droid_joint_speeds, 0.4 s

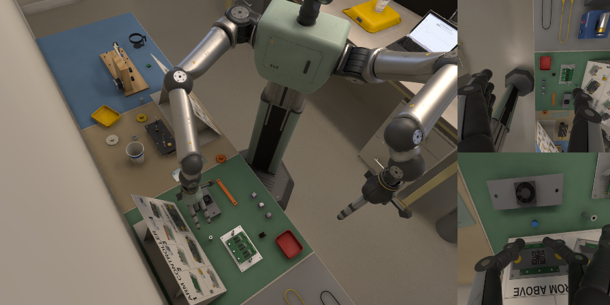R joints 85 18 -107 61 -71 4 80, 634 -163 972, 0 0 -100, 59 81 0, 28, tips 0 -24 145, 23 102 129, 0 22 146, -23 103 129. L joints 145 36 -144 86 -79 42 -96, 558 364 1328, 0 0 -100, 77 -63 0, 126, tips 0 76 145, 23 -74 147, 0 -74 147, -23 -74 147. Torso joints 899. Base. Camera 1074 83 2160, -52 -15 -84, -39 92 8

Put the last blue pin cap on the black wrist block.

[-0.17, -0.09, -0.05, -0.22, 0.15, -0.02, -0.12, 0.78, 0.000, 0.000, 0.000, 0.000, 0.000, 0.000, 0.000, 0.000, 0.000, 0.000, 0.000, 0.000, 0.01, 0.01, 0.01, 0.02, 0.00, -0.01, 0.01, 0.00, 0.000, 0.000, 0.000, 0.000, 0.000, 0.000, 0.000, 0.000, 0.000, 0.000, 0.000, 0.000, 0.001, 0.000, 0.000, 0.000]
